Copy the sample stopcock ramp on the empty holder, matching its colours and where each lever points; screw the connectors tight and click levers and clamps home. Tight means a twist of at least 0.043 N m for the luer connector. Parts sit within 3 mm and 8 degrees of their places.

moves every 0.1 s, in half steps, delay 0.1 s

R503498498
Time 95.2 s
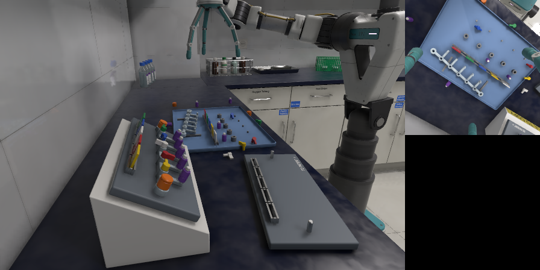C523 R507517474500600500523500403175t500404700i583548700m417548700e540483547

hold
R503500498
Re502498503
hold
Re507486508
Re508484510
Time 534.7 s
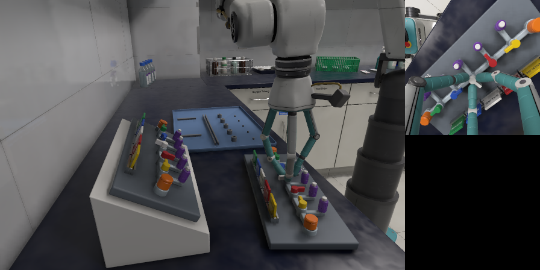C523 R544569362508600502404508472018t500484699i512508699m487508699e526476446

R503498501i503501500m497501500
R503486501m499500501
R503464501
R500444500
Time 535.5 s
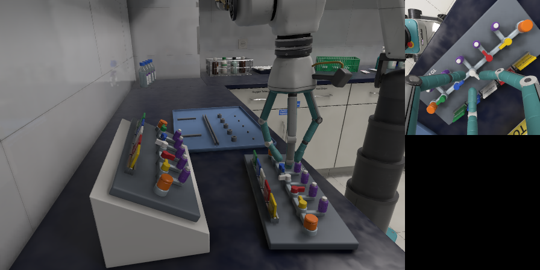C523 R542559361507600502404508474033t500476700i520511700m480512700e525471447

R464490493500512504500t500484500i515509500m485508500
R463496491500512504500t500484500i515509500m485508500
R461500492498512505500t500483500i515509500m485508500
R464502493498512505500t500483500i515509500m485509500
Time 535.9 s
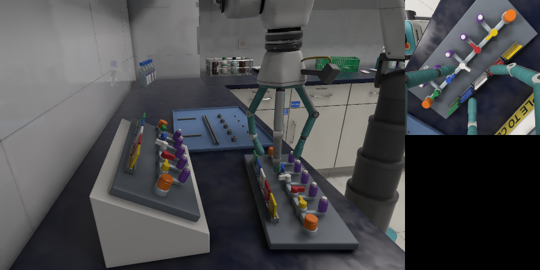C523 R536559360505600502402505481077t500454700i539523700m461522700e525471446

R466504492498512505500t500483499i515508499m485509499
R468506492498512505500t500484499i515508499m485509499
R468508492500510504500t500486500i513507500m487508500
R469510494499510503500i508505500
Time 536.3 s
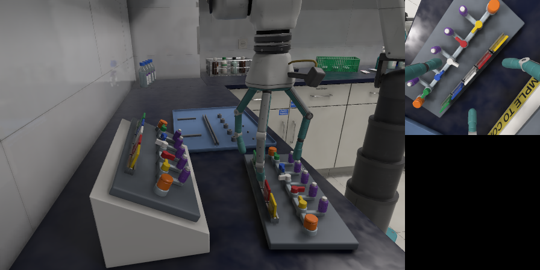C523 R530560359503600501401503487122t500432699i558533700m442534699e525471446

R469512494499510503500
R471512493497510504500
R471512493498510505500
R476508495498508505500
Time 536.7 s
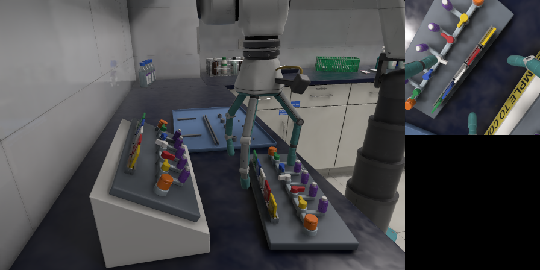C523 R525562358502600500400502492129t500429700i561535700m439536700e526472445

hold
R495500498
hold
hold
hold
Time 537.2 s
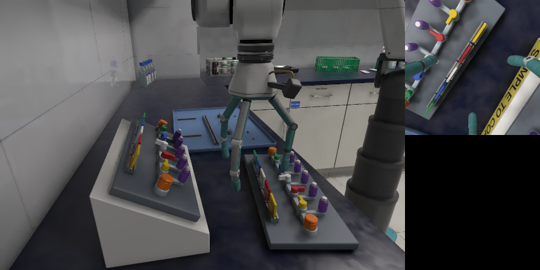C523 R523563357500600500400500494129t500429700i561535700m439536700e526472445

R504512500
R504524500
R504532500
R503532498
R503528501e503510496
